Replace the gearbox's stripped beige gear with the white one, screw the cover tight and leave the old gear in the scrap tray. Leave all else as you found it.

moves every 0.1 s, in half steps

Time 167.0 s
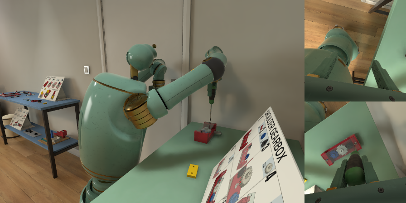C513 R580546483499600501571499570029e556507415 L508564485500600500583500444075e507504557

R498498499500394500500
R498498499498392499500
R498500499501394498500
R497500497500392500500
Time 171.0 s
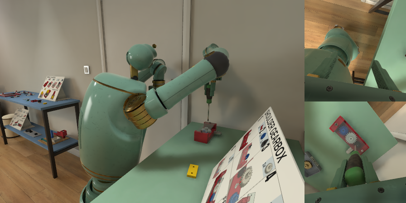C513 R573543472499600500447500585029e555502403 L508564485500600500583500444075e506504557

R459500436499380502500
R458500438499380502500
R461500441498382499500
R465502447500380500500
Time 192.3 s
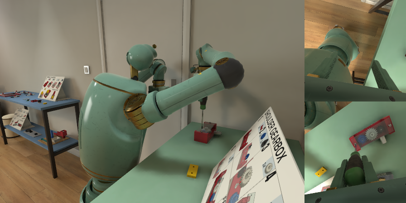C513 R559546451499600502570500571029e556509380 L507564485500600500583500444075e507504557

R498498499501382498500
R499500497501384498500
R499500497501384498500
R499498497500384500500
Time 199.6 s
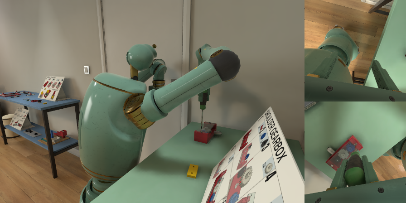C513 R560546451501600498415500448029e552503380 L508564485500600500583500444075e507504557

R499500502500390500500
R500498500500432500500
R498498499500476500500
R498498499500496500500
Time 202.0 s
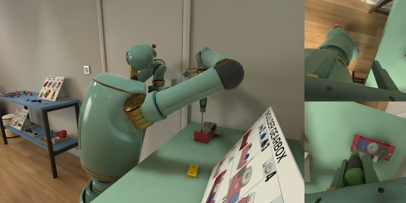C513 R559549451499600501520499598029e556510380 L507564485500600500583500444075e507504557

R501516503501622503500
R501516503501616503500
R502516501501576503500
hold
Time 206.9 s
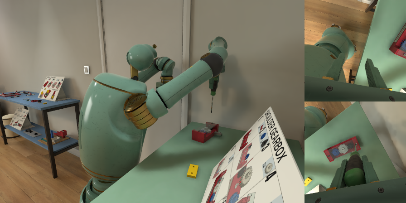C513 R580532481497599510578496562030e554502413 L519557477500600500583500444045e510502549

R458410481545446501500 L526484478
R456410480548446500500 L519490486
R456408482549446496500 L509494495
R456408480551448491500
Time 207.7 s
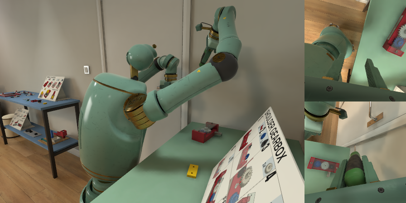C513 R563495473481575564518439577030e556505389 L523555474500600500583500444045e512501546

R488474493515488495500
R494492498505496498500
R497498501
hold
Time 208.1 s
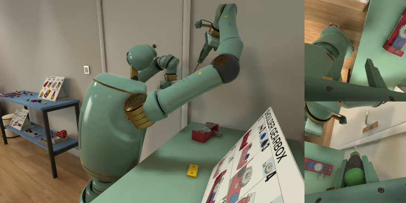C513 R562492472479570568513433573030e556506387 L523555474500600500583500444045e512501546

hold
B500500494
B499500484
B499501473
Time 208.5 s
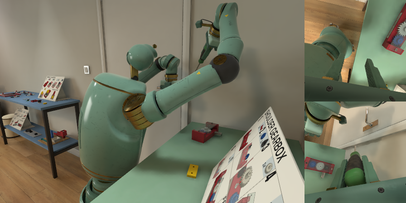C513 R562492469481571568515433573030e555506385 L524555472500600500581500442045e514501544

B499501462
B498501451
B498501442
B498502435
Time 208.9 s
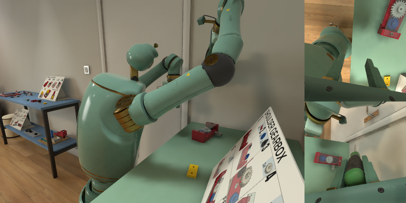C513 R563492450492570571526433570030e544506370 L525555459500600500572500430045e525501533

B497502429
B497502423
B497502420
B497502419
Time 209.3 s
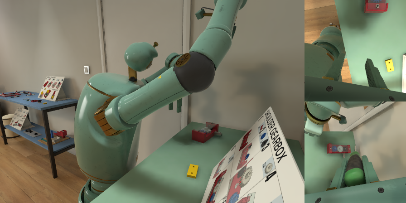C513 R559492422508570571541433562030e523506349 L524555439500600500554500416045e540501513

B497502420
R498498502 B497502423
B497502427
B498502433
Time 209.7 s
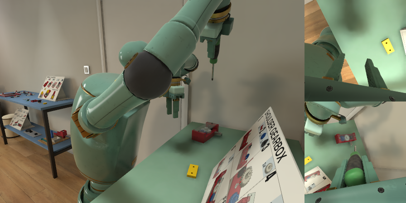C513 R549492397523570567554433551030e497506333 L519555421500600500534500406045e551501489

B498501440
B498501449
B498501459
B499501470
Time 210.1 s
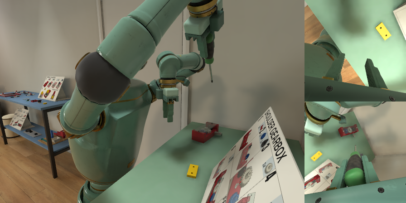C513 R540492382533570563560433543030e477506326 L513555410500600500521500402045e555501471

B500500482
B500500492
hold
hold
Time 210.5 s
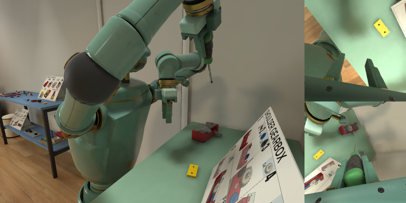C513 R538492380534570562562433542030e473506325 L512555409500600500518500402045e556501467

hold
hold
L506484499493512503500
L515466500484526507500
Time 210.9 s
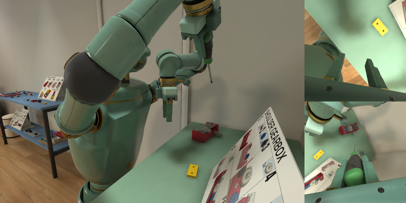C513 R538492380534570562561433542030e473506325 L513553409498600496513496401045e556502468

L526446500472542510500
L532434499463554510500
L537426499459558507500
L537424499456560504500
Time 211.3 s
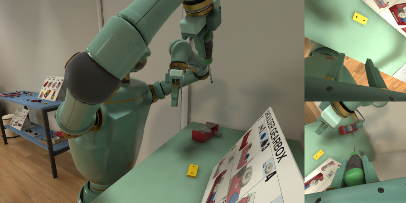C513 R538492380534570562561433542030e473506325 L520539409486595473476470408045e564511479

L536422497454558500500
L538422497453556497500
L537424495454558490500
L538426492453560483500
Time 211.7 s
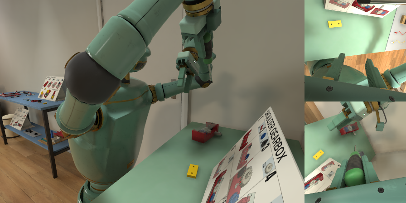C513 R538492380534570562561433542030e473506325 L529522408473583451440446441045e569523484

L541430484456562473500
L543434479458566464500
L543438473461570456500
L545440467464572448500
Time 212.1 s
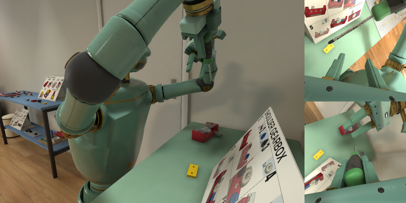C513 R538492380534570562562433542030e473506325 L538509403468575442410457495045e569527476

L545446463466574443500
L542450462469572444500e479468452
L535460470474558455500e482464469
L524470479482540469500e486472482
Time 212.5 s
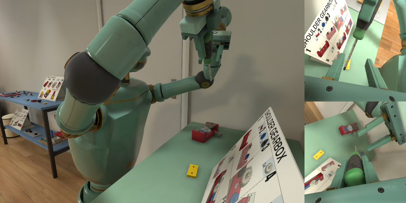C513 R538492380534570562561433542030e473506325 L547499397467574442410494543045e565521466

L509484490490520482500e492484492
hold
L498498501
hold
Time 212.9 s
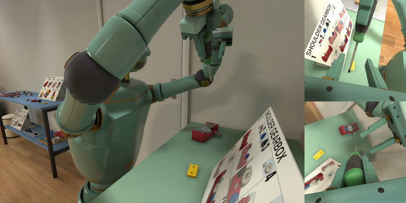C513 R538492380534570562561433542030e473506325 L548498396468574441412500548045e564519465

L499500498
L494504492
L489510485
L485518476
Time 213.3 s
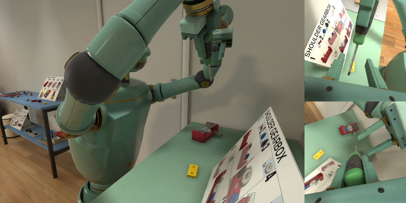C513 R538492380534570562561433542030e473506325 L547500393468574441412500548045e564520464

L484524468
L485522471
L489514481
hold
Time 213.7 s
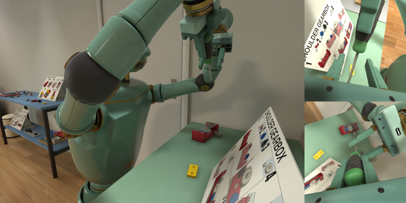C513 R538492380534570562561433542030e473506325 L544504388468574442412499548045e563524459

L497500499
hold
L498500501500500500460
L498500501500500500460
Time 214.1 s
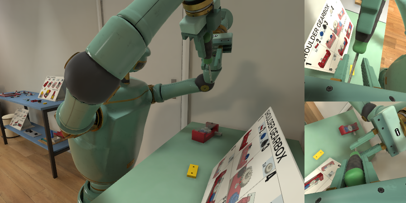C513 R538492380534570562561433542030e473506325 L544504388468574441412499548013e563524459

L499498503500500500472
hold
hold
hold
L498498501
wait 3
R498498501500500500530
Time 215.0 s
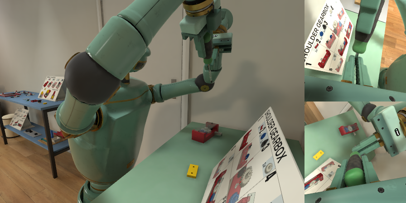C513 R538492380534570563561433542030e473506325 L544504388468574442412500548005e563524459

hold
hold
hold
R497498499
R491484489
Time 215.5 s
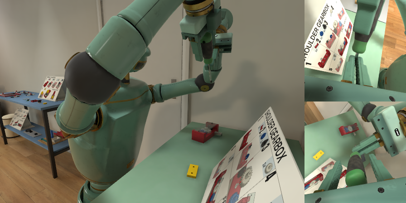C513 R538492380534570563561433542060e473506325 L544504388468574442412499548005e563524459

R484468472
R474446455
R469436444 L501500502501498502500
R470444452 L509510505507484510500
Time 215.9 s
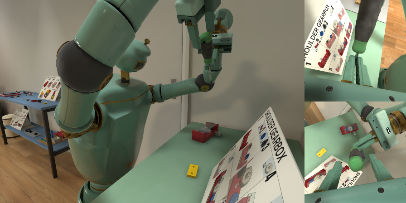C513 R533482371534570563561433542060e469499327 L544504388468574442412499547005e563524459

R480462469 L518524512517468523500
R492480486 L530540520528448538500
R497492497 L542552525534430548500
L547556528538422551500
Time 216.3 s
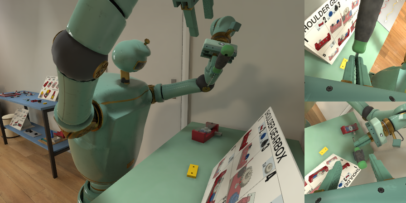C513 R531477367534570563561433542060e467496329 L551512391469577444405470511005e567526468

L547558528538420553500
L544556527538420551500
L544556527537418549500
L544556527536418548500
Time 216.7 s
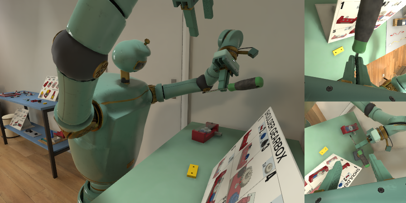C513 R531477367534570563561433542060e467495329 L561525396471581449436444448005e569527479

L544556527535418546500
L543558525535416546500
L542558521534416544500
L542558517534414542500
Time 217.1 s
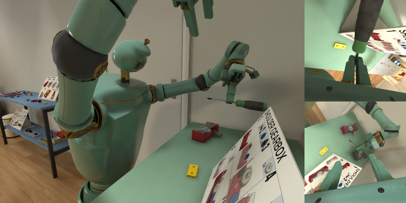C513 R531477367534570563561433542060e467495329 L570538401473584453500451413005e570528488

L541560513535412541500
L537560506535412539500
L535560500532412538500
L533564495532410538500
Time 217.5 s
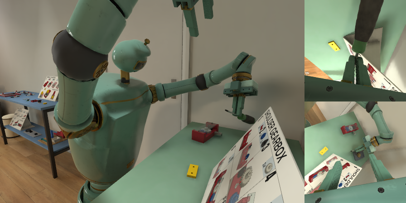C513 R531477367534570563561433542060e467495329 L579551402476588458565483426005e570528490

L531566491531410537500
L529566485530410535500
L526566480530408533500
L525566478530408533500e498496466
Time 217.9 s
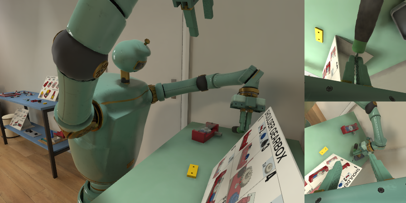C513 R531477367534570563561433542060e467495329 L585566399478590463597517483005e570528485

L526566480529408531500e497492462
L526564480528406529500
L526566480527406527500e499516457
L522568481526414524500e499528459
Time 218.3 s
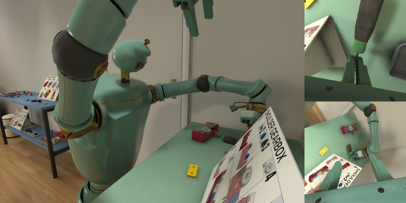C513 R531477367534570563561433542060e467495329 L591580394480593468578535552005e569529476

L519568483521428519500e499536463
L510564489512456512500e500542480
L503558497504482505500
L501540502
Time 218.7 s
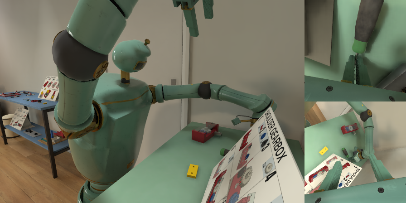C513 R531477367534570563561433542060e467495329 L594594392481594471551534579005e569537471

L499524503
L498508501
hold
hold
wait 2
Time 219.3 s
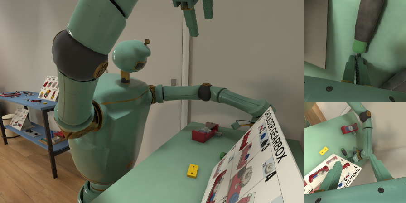C513 R531477367534570563561433542060e467496329 L594597392481594471551534579005e570539471

L498500501500498500515
L498500501500498500513
hold
hold
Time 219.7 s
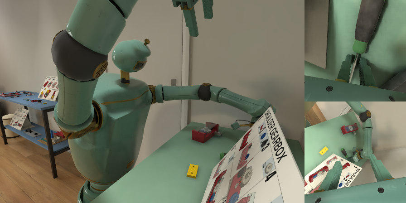C513 R531477367534570563561433542060e467496329 L594597392482594471550534579018e570539471

L499498503
L499482503
L502462504500500500540
R498498501 L508434514500500500540
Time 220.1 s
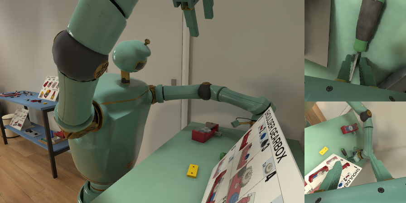C513 R531477367534570563561433542060e467496329 L594594392482594471550534580026e570537472

L516414526500500500534
L519404533
L519408533e497470514
L516430526e499486507
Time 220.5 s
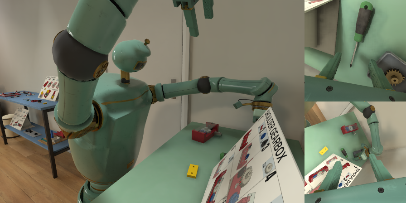C513 R531477367534570563561433542060e467495329 L598575398482594471550534579060e569529476

L509456516e500496500
L503478507e501502497
Le499500498
hold
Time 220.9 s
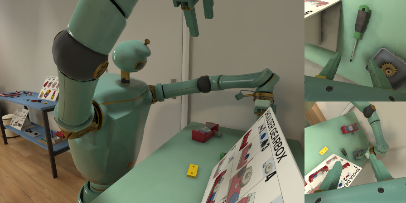C513 R531477367534570563561433542060e467495329 L599569401482594471550534579060e569529476

hold
hold
hold
hold
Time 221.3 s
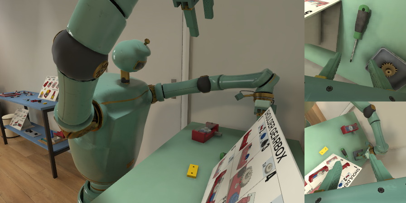C513 R531477367534570563561433542060e467495329 L599569401482594471550534580060e569529476

L499498498
hold
hold
hold
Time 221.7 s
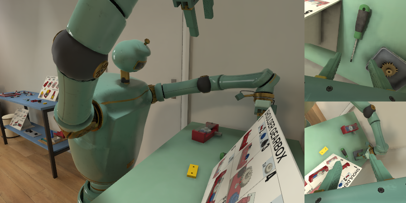C513 R531477367534570563561433542060e467495329 L599569400482594471550534580060e569529475

hold
hold
hold
hold
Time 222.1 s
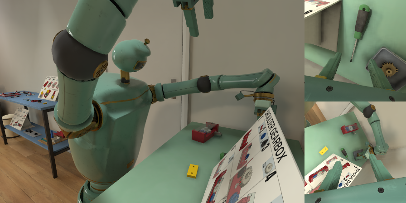C513 R531477367534570563561433542060e467495329 L599569400482594471550534579060e569529475

hold
hold
hold
hold
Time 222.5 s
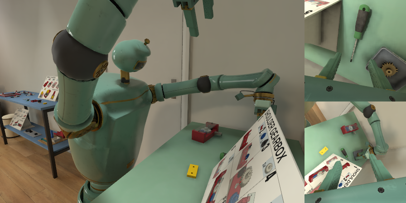C513 R531477367534570563561433542060e467495329 L599569400482594471550534579060e569529475

done
